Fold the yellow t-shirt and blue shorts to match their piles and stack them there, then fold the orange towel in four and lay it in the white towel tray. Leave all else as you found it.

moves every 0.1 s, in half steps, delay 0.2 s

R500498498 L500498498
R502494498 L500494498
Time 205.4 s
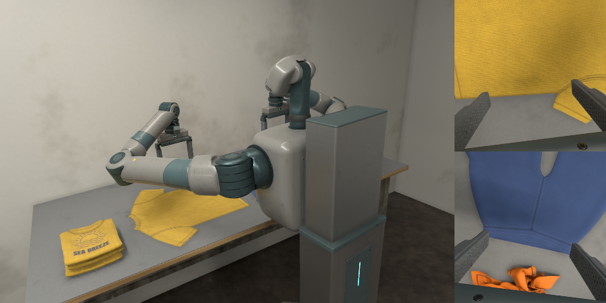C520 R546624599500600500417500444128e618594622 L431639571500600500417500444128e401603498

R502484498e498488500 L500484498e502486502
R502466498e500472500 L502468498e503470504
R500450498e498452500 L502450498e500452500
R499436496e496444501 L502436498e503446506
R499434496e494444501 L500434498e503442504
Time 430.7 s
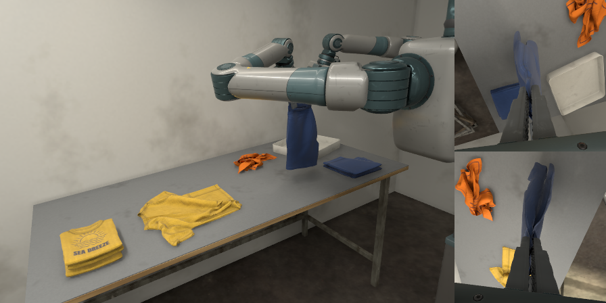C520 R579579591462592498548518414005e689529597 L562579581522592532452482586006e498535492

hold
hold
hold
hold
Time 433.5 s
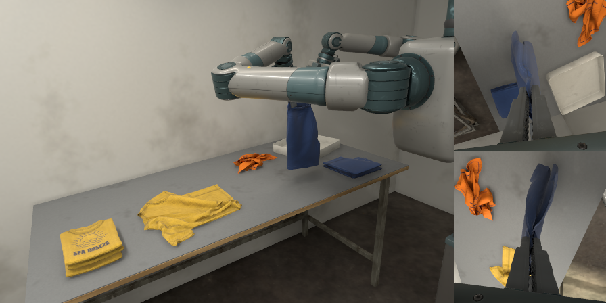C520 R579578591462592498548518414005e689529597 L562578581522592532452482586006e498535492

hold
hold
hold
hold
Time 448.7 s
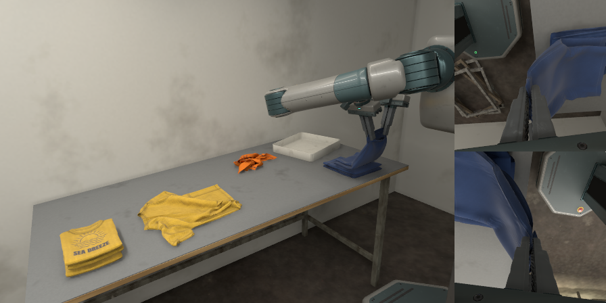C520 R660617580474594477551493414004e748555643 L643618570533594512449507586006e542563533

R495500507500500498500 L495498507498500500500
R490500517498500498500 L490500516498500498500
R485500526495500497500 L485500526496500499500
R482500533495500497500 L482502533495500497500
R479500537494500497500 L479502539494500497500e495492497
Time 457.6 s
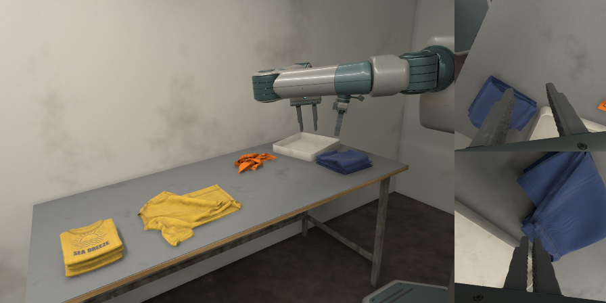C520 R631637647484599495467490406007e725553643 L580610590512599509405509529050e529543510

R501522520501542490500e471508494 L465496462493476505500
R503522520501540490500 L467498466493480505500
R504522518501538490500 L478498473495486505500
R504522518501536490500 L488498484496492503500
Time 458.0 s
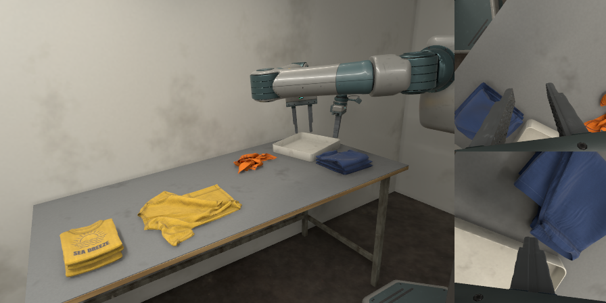C520 R631641650490599498445493417000e720554642 L573610583508600506401507514050e528542504

R504522518499536492500
R502520516499534492500
R502518516501530492500
R502516514501528494500
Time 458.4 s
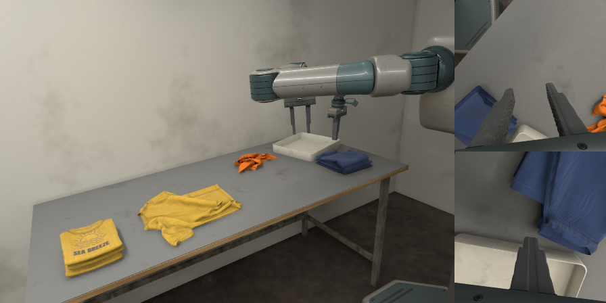C520 R631645653495600499428496430000e716557641 L571610581507600504401507511050e527541503

R502516512501526494500
R503516510501524494500
R503526508499518496500
R503544504500510498500
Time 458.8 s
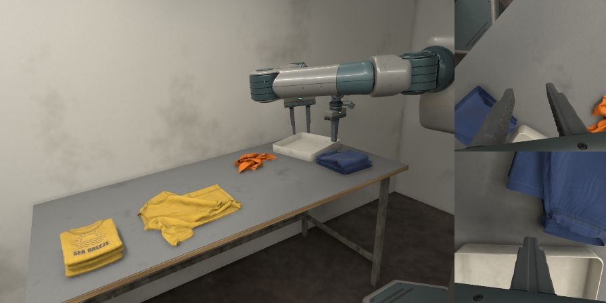C520 R631648656499600500418499442000e712558639 L571610581507600504401507511050e527541503

R500562502e476534485
R500572500
R500570500
R500562500
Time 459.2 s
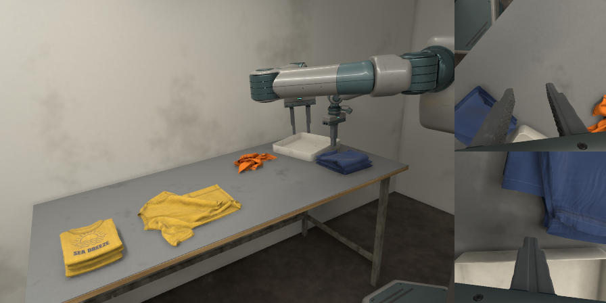C520 R630658656500600500416500446000e709563637 L571609581507600504401507511050e527541503

R500548500
R502532500
R495520495
R482508488
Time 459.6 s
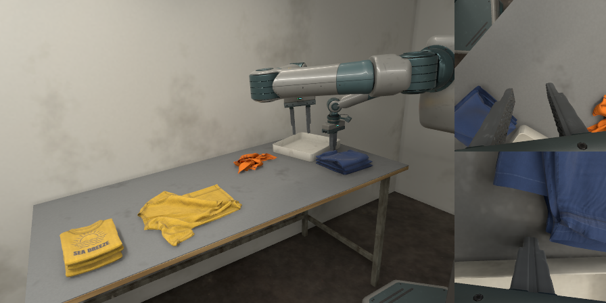C520 R630667657500600500416500446000e707569635 L571610581507600504401507511050e527541503

R471502482
R464498477
R464498477
R464496477
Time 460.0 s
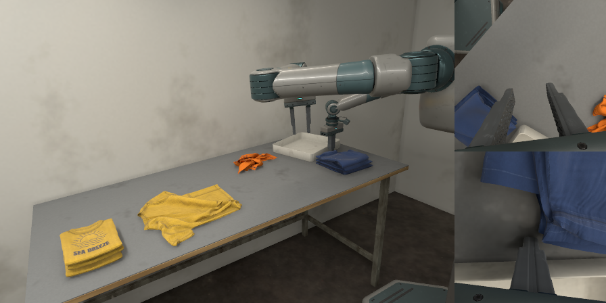C520 R626668654500600500416500446000e703570633 L571610581507600504401507511050e527541503

R464498477
R464498475
R471498480e462498485
R482498486e472498490
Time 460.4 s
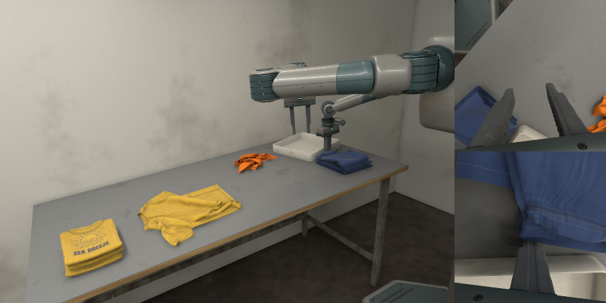C520 R620668650500600500416500446000e697571631 L571610581507600504401507511050e527541503

hold
hold
hold
hold
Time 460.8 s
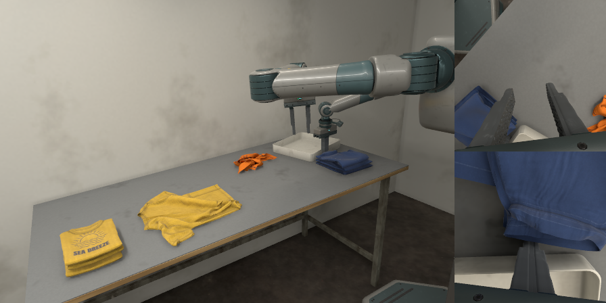C520 R617668649500600500416500446000e695570630 L571610581507600504401507511050e527541503

hold
R504498499
L504496499
hold
R504496499
hold
L504498497
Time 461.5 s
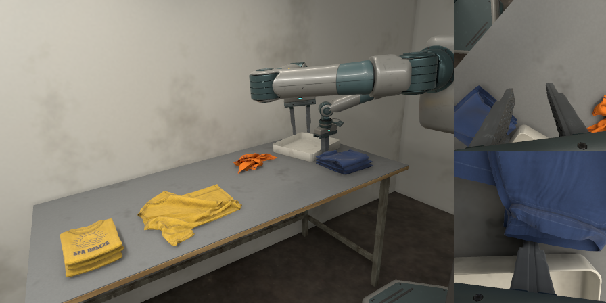C520 R617668649500600500416500446000e695570630 L571609581507600504401507511050e527541503

R502498500
hold
R505498495498500498500
R507498491494500497500
R509498489491500495500
R510498486489500493500
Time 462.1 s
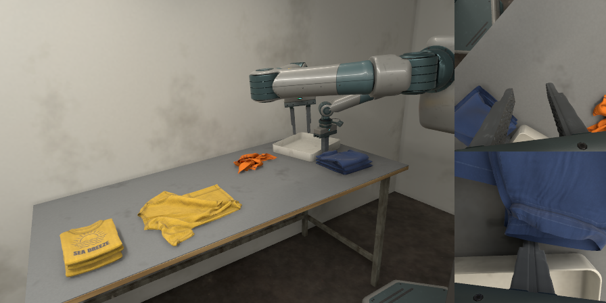C520 R617668649501600499416500446000e695571630 L571609581507600504401507511050e527541503

R510496486489500493500
R509496489491500493500
R509496489493500495500
R509498489
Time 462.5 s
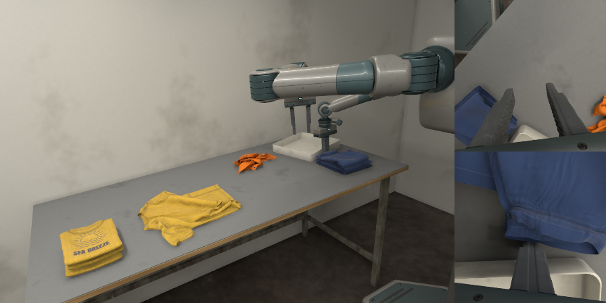C520 R618668647504600493416500446000e693571629 L571609581507600504401507511050e527541503

R510498486498500498500
R512498484
R514498484498500498500
R514498482
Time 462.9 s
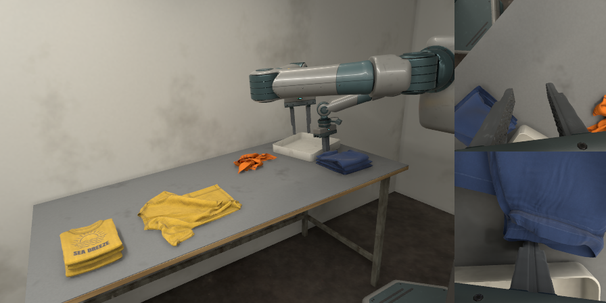C520 R619668645506599491416500446000e693571629 L571609581507600504401507511050e527541503

R513498480498500498500
R515498478
R515498478496500499500
R515498478
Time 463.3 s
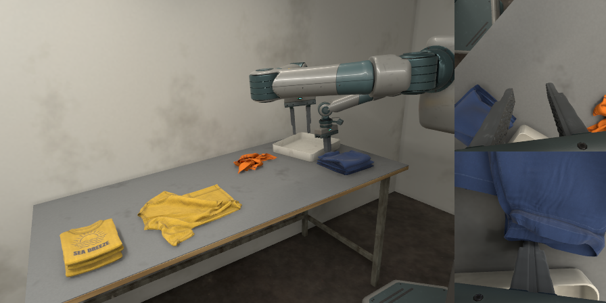C520 R621668643507599490416501446000e695571630 L571609581507600504401507511050e527541503

R513498478496500499500
R513498478
R513498480498500498500
R512498482498500498500
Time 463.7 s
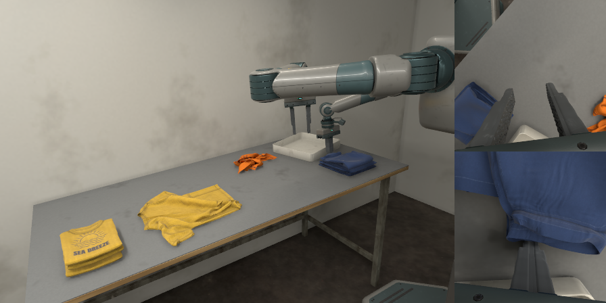C520 R623668640508599489416500446000e697572630 L571609581507600504401507511050e527541503

R512500484
R510500486498500498500
R509498489
hold
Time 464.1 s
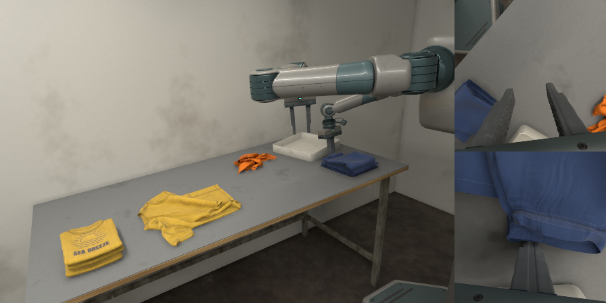C520 R624668637508599488416500446000e698572631 L571609581507600504401507511050e527541503

hold
hold
R497492508
R492484515500500502500
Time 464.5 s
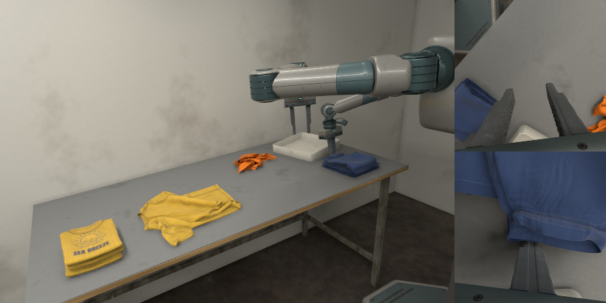C520 R625668636509599487416501446000e698572631 L571609581507600504401507511050e527541503

R489474522502500502500
R491468519503500504514e490478503
R494460513505500503507
R499450508505500503509
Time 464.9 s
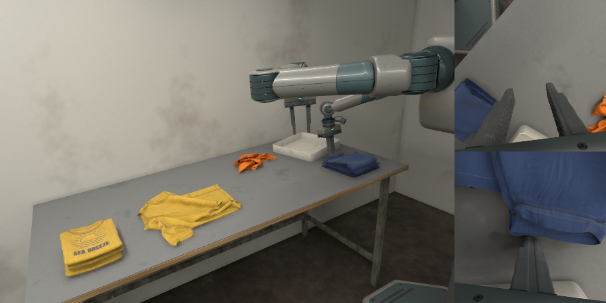C520 R623665639508599488416500446000e697570631 L571609581507600504401507511050e527541503

R503438504
R506430503505500503506
R506422503505500503500
R510418503505500503506
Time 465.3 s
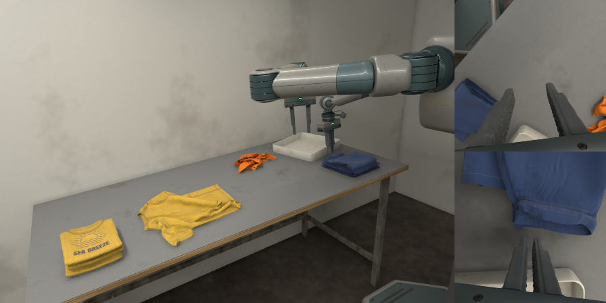C520 R623656640506599490416500446014e700564634 L571609581507600504401507511050e527541503

R511418505505500503500e519450518
R513422504505500503503
R517428504504500501500
R522436499504500501504
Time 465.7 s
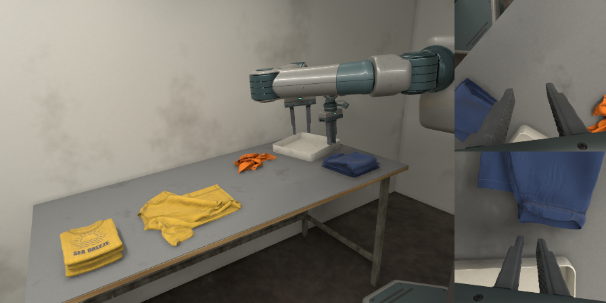C520 R624643641504600494416500446023e704556637 L571609581507600504401507511050e527541503

R529440492
R539442487502500502503
R547444477502500502500
R554448470502500502504
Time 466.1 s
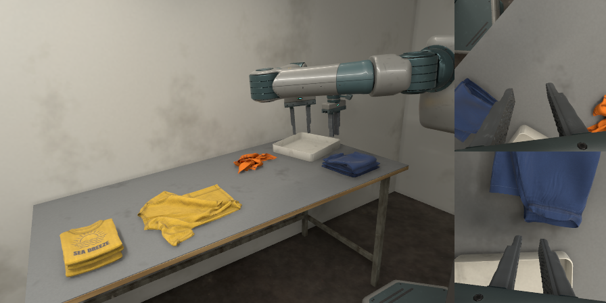C520 R628632641503600496416500446030e710550640 L571609581507600504401507511050e527541503

R560452464502500502500e558470514
R565456461502500502500e558472512
R567460458e558476510
R569466458502500502505e558480508
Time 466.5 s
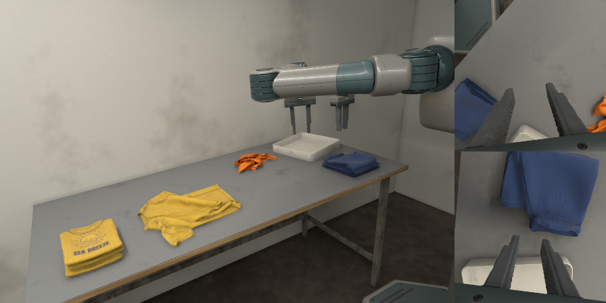C520 R637624635502600498416500446034e720545643 L571609581507600504401507511050e527541503

R567474458e555482506
R565478459e553488505
R561480461500500500500e551492503
R557484462500500500503e547496502
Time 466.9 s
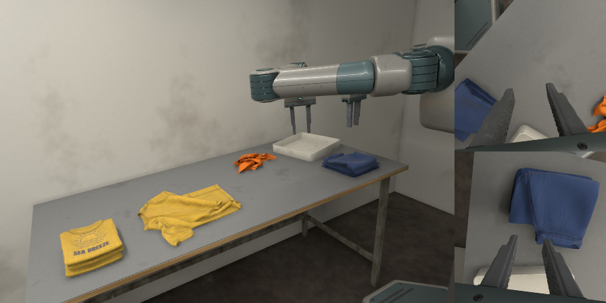C520 R648619629501600500416500446039e731541644 L571609581507600504401507511050e527542503

R552486467e538492501
R545490472500500500500
R530494482
hold
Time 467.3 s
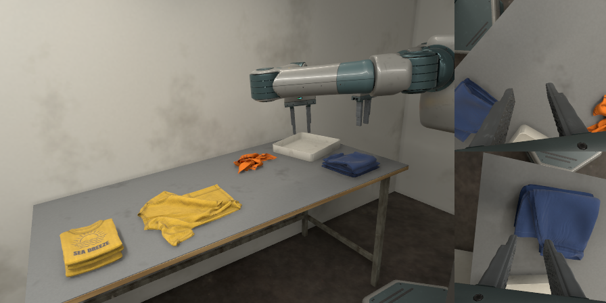C520 R657617623500600500416500446042e738540644 L571609581507600504401507511050e527541503

hold
hold
hold
B500501500
B500506500
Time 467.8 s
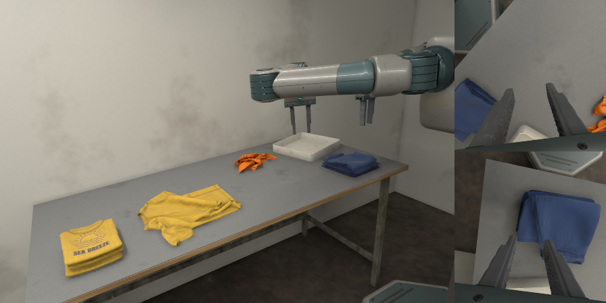C520 R658617622500600500416500446042e740539644 L571609581507600504401507511050e527541503

B500512500
B501519501
B501525501
B501532501
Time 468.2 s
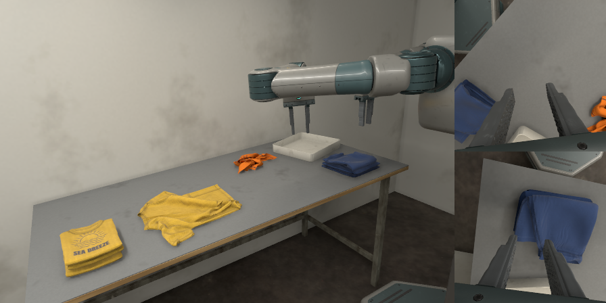C520 R655617620500600500416500446042e735539642 L568609579507600504401506511050e523541501

B501537501
B502542501
B502547502
B501552502
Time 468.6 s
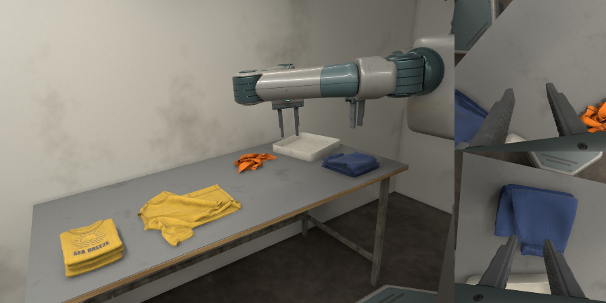C520 R640617613500600500416500446042e720539635 L553609572507600504401506510050e509541493

B501557502
B502561502
B502563502
B502566502
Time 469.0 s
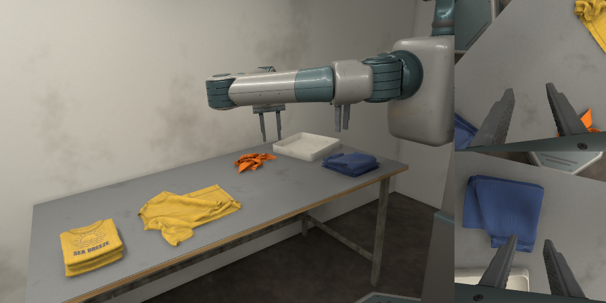C520 R617617601500600500416500445042e698539625 L530609560507600504401506510050e487541481

B502569502
B502570502
R502498498 B502571502
B502571502
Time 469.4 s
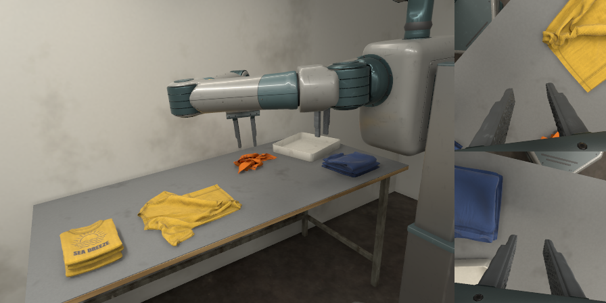C520 R589617588500600500417500445042e670539611 L503609545507600504401507509050e460541466

B502571502
B503571503
B503570503
B502567502
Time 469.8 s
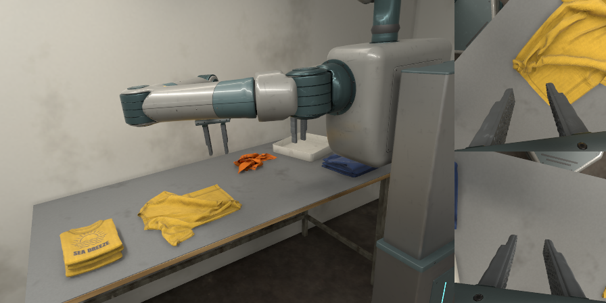C520 R560617573500600500417500444042e641539597 L474609530507600504401507509050e432541450

B502564502
B502562502
B502558502
B501554501
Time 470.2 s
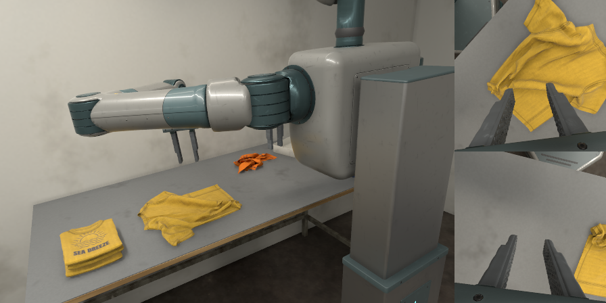C520 R534617559500600500417500444042e615539584 L448609515507600504401507508050e406541436

B501550501
B501545502
B502539502
B501534501
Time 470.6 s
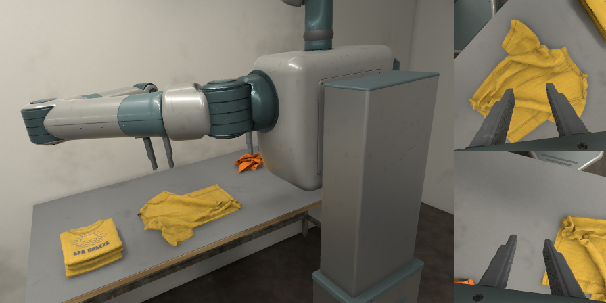C520 R514617548500600500418500443042e594539573 L428609504507600505401507507050e387541425

B501528500
B501522501
B501515501
B500509500
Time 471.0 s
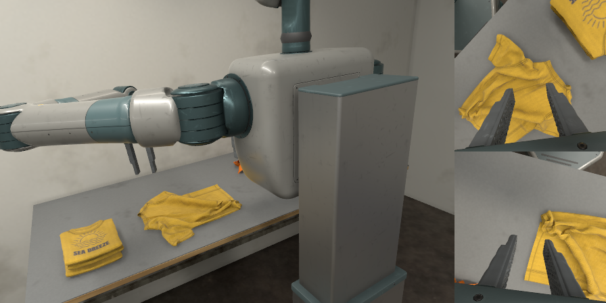C520 R502617542500600500418500443042e583539567 L416609498507600505400507507050e376541418

hold
hold
hold
hold
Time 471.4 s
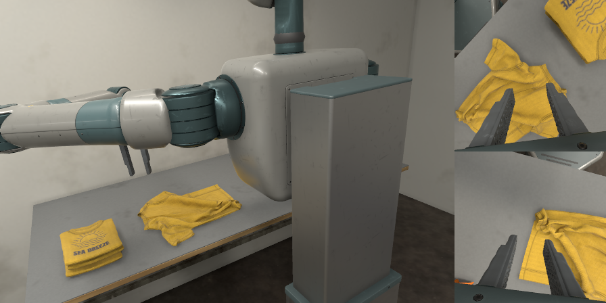C520 R500617541500600500418500443042e581539566 L415609497507600504400507507050e374541417

hold
hold
hold
hold
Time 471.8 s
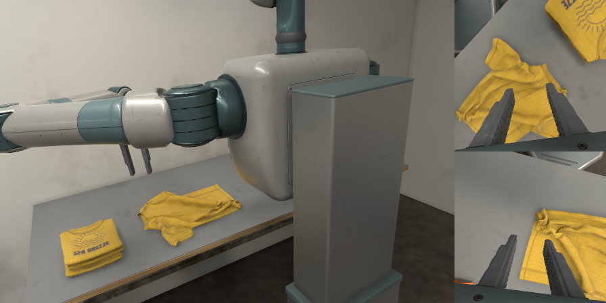C520 R500617541500600500418500443042e581539566 L415609497507600504400507507050e374541417

R501514496500500500505
R501532492500502500503
R498552486
R498562484500504500500
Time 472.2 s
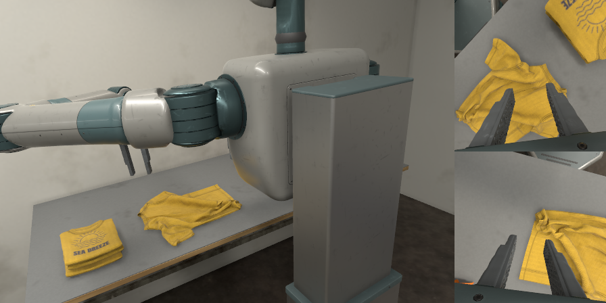C520 R500619541500600500418500443045e580541566 L415609497507600504400507507050e374541417

R498572482500504500500
R500578482500506502504
R499584480
R499588478500506502500e485554492
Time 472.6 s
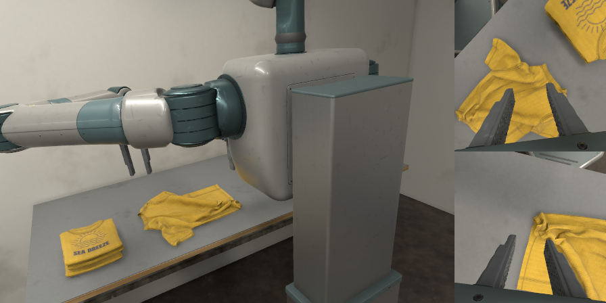C520 R499631538501600500416500445049e578548566 L415609497507600504400507507050e374541417

R497590478
R497586478500506500500
R497580478
R495572480500504500504
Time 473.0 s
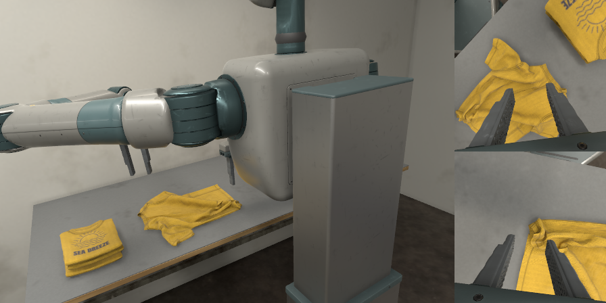C520 R499646535500600500415500448049e576558564 L415609497507600504400507507050e374541417

R498562484500504502500
R500552488500504502497
R501534490
hold
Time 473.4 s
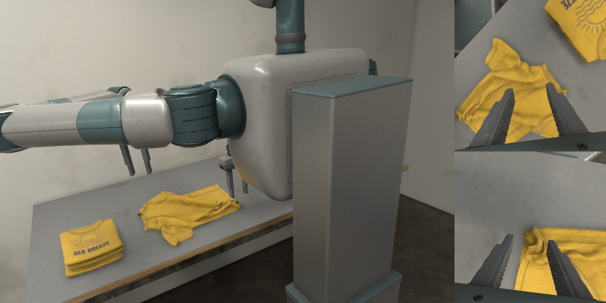C520 R498657532500600499413500450051e574566562 L415609497507600504400507507050e374541417

hold
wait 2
R502498500
hold
hold
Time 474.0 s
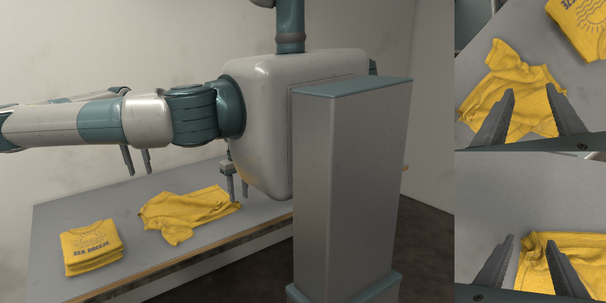C520 R498659531500600499413500450050e573567562 L415609497507600504400507507050e374541417

R502516498
R501534496
R503542494e491520493
R503538495e491518493
R503528495
R502520498
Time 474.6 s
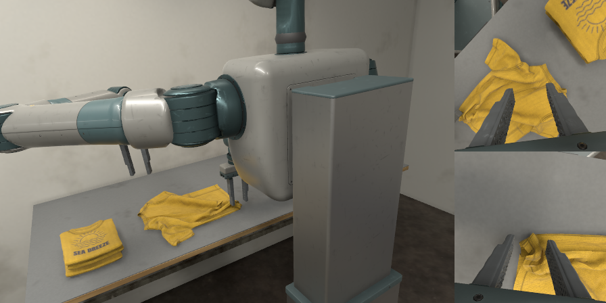C520 R498665531500600499413500450050e572570561 L415609497507600504400507507050e374541417

R502512498
R502508498
hold
hold
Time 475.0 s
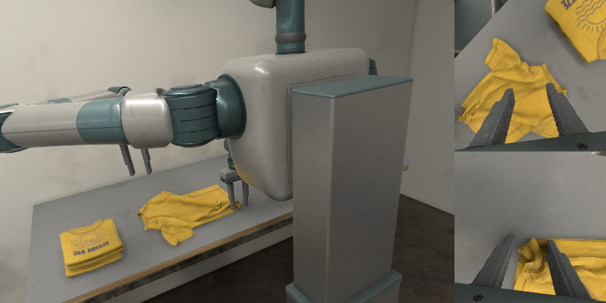C520 R498668531500600499413500450050e572572560 L415609497507600504400507507050e374541417

hold
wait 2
R502498500500500500492
hold
hold
